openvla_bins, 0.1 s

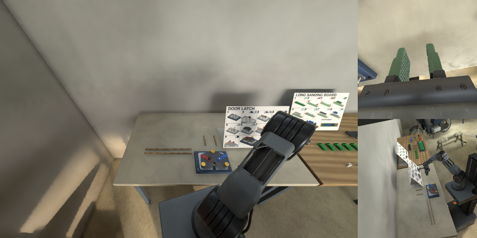R 502 225 766, -1 73 68, 99 10 -10, 32. Base. Camera 1615, 0 -73 -68

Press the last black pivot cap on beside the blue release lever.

147 129 131 128 133 132 87 128 128 128
